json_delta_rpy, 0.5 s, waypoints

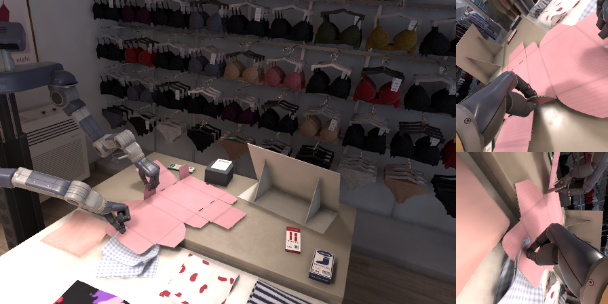R 686 -61 10, 47 -1 -88, -3 100 -3, 0, tips 14 42 125, 17 51 125, 7 44 67, -10 41 59, -21 40 54. L 631 167 65, 1 12 -99, -100 -5 -1, 0, tips 14 -38 124, 23 -49 125, 6 -52 125, -10 -42 56, -22 -42 51. Base. Camera 1460 -783 820, -40 82 -41, 88 46 7

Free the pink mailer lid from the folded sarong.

{"right": {"position": {"x": -0.2, "y": 0.0, "z": -0.3}, "rotation": {"roll": -0.1, "pitch": 0.0, "yaw": 0.0}, "thumb": {"thumb_x": 2.3, "thumb_y": 11.5, "thumb_z": -3.9}, "index": {"index_x": 2.0, "index_y": -10.6, "index_z": -3.8}, "middle": {"middle_x": 0.0, "middle_y": 0.1, "middle_z": 2.3}, "ring": {"ring_x": 0.1, "ring_y": 0.1, "ring_z": 2.4}, "little": {"little_x": 0.0, "little_y": 0.2, "little_z": 1.8}}, "left": {"position": {"x": 0.2, "y": 0.2, "z": 0.1}, "rotation": {"roll": 0.0, "pitch": 0.0, "yaw": 0.1}, "thumb": {"thumb_x": 6.0, "thumb_y": -29.2, "thumb_z": -13.4}, "index": {"index_x": -3.0, "index_y": 13.2, "index_z": -6.1}, "middle": {"middle_x": -1.5, "middle_y": 12.5, "middle_z": -7.1}, "ring": {"ring_x": -0.5, "ring_y": 0.5, "ring_z": 0.5}, "little": {"little_x": 0.7, "little_y": 0.9, "little_z": 0.7}}, "base": {"forward": -0.2, "left": 0.1, "turn_left": 0.0}}
